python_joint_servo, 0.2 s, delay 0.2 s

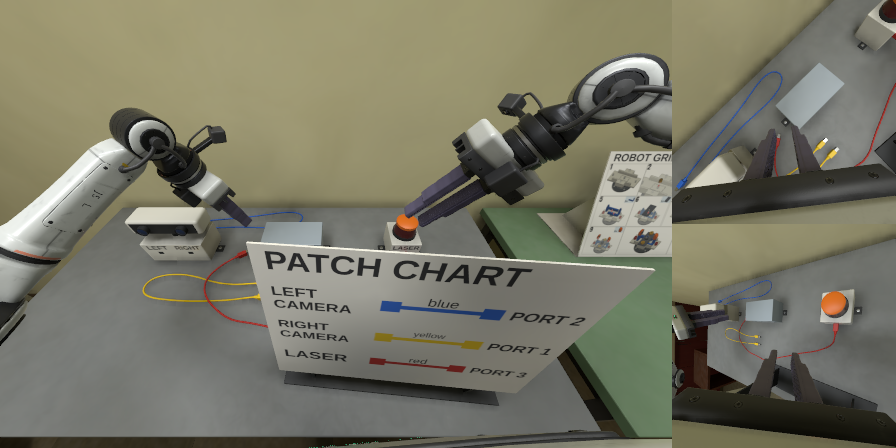R joints 116 67 -108 114 -60 62 52, 443 -179 268, 16 55 -82, -13 -81 -57, 26. L joints 59 39 -45 95 -116 95 0, 566 205 168, 28 -19 -94, -65 -76 -4, 29. Torso joints 384. Base. Head -4 46. Camera 150 -5 555, 70 -5 -72, -7 -100 0
right.servo_j([2.030, 1.172, -1.879, 1.985, -1.054, 1.077, 0.903])
right.gripper.move(0.026)
left.servo_j([1.037, 0.674, -0.786, 1.654, -2.029, 1.653, 0.000])
left.gripper.move(0.029)
torso.move(0.384)
base.move(0.000, 0.000, 0.000)
head.move(-0.067, 0.800)

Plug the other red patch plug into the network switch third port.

right.servo_j([2.122, 1.026, -1.898, 2.011, -1.189, 0.865, 1.367])
left.servo_j([0.970, 0.705, -0.901, 1.671, -2.166, 1.531, -0.217])
torso.move(0.386)
head.move(-0.065, 0.797)
